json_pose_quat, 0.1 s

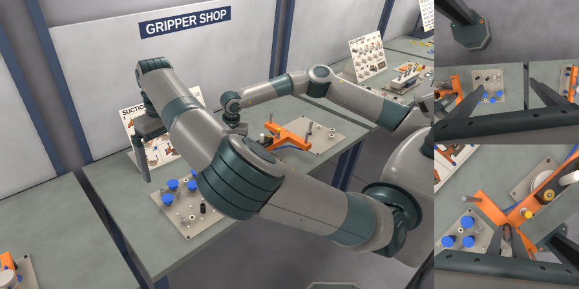R 662 105 124, 0 0 -100, -83 -55 0, 22. L 544 472 376, 0 0 -100, 0 100 0, 128. Base. Camera 9 785 887, 59 -55 -59, -69 -73 -2
{"right": {"position": [0.662, 0.105, 0.124], "rotation": [0.003, 0.881, -0.473, 0.000], "gripper": 0.022}, "left": {"position": [0.544, 0.472, 0.376], "rotation": [0.000, -0.001, 1.000, 0.000], "gripper": 0.128}, "base": [0.000, 0.000, 0.000]}

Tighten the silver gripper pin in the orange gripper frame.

{"right": {"position": [0.662, 0.104, 0.124], "rotation": [-0.001, 0.972, -0.233, 0.001], "gripper": 0.027}, "left": {"position": [0.544, 0.472, 0.375]}}
